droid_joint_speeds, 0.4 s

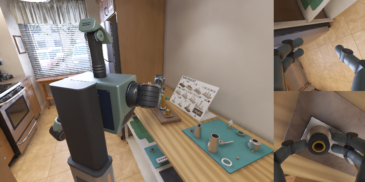R joints 63 -11 35 -5 -99 121, 679 -120 925, 0 0 -100, -36 -93 0, 41, tips 0 -30 129, 12 29 131, -12 28 131. L joints -23 18 120 0 -54 21, 458 328 800, 69 13 -72, -71 -8 -70, 60, tips 0 39 145, 12 -38 147, -12 -38 146. Torso joints 708. Base. Camera -434 -426 1498, 84 40 -37, 42 -91 -5

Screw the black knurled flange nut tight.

[0.02, 0.00, -0.04, 0.00, 0.01, -1.97, 0.67, 0.000, 0.000, 0.000, 0.000, 0.000, 0.000, 0.000, 0.000, 0.000, 0.00, 0.00, 0.00, 0.00, 0.00, 0.00, 0.52, 0.000, 0.000, 0.000, 0.000, 0.000, 0.000, 0.000, 0.000, 0.000, 0.000, 0.000, 0.000, 0.000]
